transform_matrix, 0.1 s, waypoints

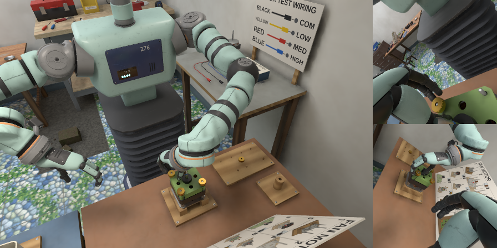R 423 -253 212, 0 0 -100, 51 86 0, 65, tips 12 1 104, 20 78 105, 5 79 105. L 443 -32 123, 0 -1 -100, 90 44 0, 31, tips 13 -17 105, 20 -61 106, 6 -61 105. Base. Camera 833 -146 664, -69 30 -66, 43 90 -5
right matrix: -0.863 0.505 -0.001 0.423 0.505 0.863 0.001 -0.253 0.002 0.000 -1.000 0.212; gripper: 0.065; thumb: 0.012 0.001 0.104; index: 0.020 0.078 0.105; middle: 0.005 0.079 0.105
left matrix: -0.443 0.897 0.003 0.443 0.897 0.443 -0.009 -0.032 -0.009 -0.002 -1.000 0.123; gripper: 0.031; thumb: 0.013 -0.017 0.105; index: 0.020 -0.061 0.106; middle: 0.006 -0.061 0.105
base: 0.000 0.000 0.000

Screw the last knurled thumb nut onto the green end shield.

right matrix: -0.860 0.510 0.004 0.423 0.510 0.860 0.000 -0.254 -0.003 0.002 -1.000 0.212; gripper: 0.066; index: 0.020 0.079 0.105; middle: 0.005 0.078 0.105
left matrix: -0.652 0.758 0.000 0.443 0.758 0.652 -0.004 -0.031 -0.003 -0.002 -1.000 0.145; thumb: 0.013 -0.018 0.105; index: 0.020 -0.061 0.105; middle: 0.005 -0.062 0.105
